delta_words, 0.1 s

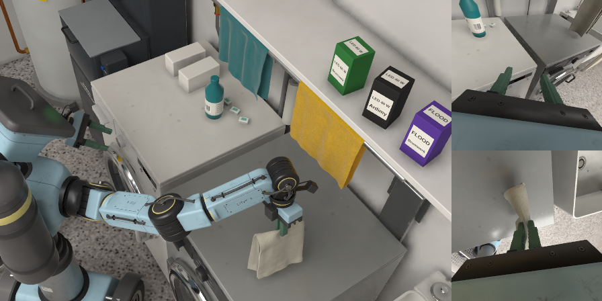R 192 1188 713, 10 98 -14, 54 -17 -82, 8. L -352 1275 1096, 89 45 -2, -6 7 -100, 58. Camera 1422, 3 77 64, 100 -3 0

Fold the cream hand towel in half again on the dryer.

R right 2 up 1 near 3 tipaway 7 tipleft 4 close 3 L right 0
